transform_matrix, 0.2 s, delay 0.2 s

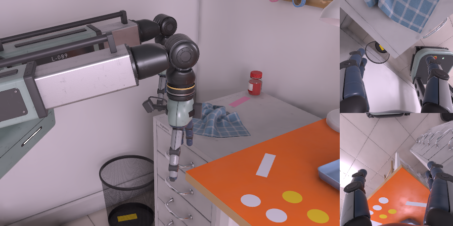R 569 68 792, 0 0 -100, 0 100 0, 126, tips 0 -75 146, 12 74 147, -12 74 147. L 439 506 737, 0 0 -100, 0 -100 0, 126, tips 0 75 145, 12 -74 147, -12 -74 147. Camera 700 -689 1271, -18 88 -44, 98 20 0
right matrix: -1.000 -0.001 0.000 0.569 -0.001 1.000 -0.002 0.068 0.000 -0.002 -1.000 0.792; gripper: 0.126; thumb: 0.000 -0.075 0.146; index: 0.012 0.074 0.147; middle: -0.012 0.074 0.147
left matrix: 1.000 0.001 0.000 0.439 0.001 -1.000 -0.001 0.506 0.000 0.001 -1.000 0.737; gripper: 0.126; thumb: 0.000 0.075 0.145; index: 0.012 -0.074 0.147; middle: -0.012 -0.074 0.147

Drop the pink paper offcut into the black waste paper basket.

right matrix: -1.000 -0.001 0.000 0.569 -0.001 1.000 -0.001 0.068 0.000 -0.001 -1.000 0.791
left matrix: 1.000 -0.012 0.006 0.444 -0.012 -1.000 0.013 0.510 0.006 -0.013 -1.000 0.737; gripper: 0.116; thumb: 0.000 0.065 0.145; index: 0.012 -0.064 0.147; middle: -0.012 -0.064 0.147
